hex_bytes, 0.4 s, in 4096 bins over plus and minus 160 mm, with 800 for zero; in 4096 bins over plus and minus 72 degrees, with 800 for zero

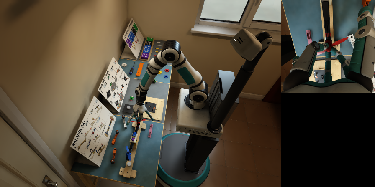R -1 1258 821, -6 94 -33, -36 29 89, 10, tips 0 -12 147, 102 -33 138, 8 12 147, -8 11 147, -101 -33 139. Base. Camera 1378, 1 76 65, 100 -1 0

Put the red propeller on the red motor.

80B81181A8048097E0FFF8008187F579881E8427FD7EC7F18167F17F284A818828800800800
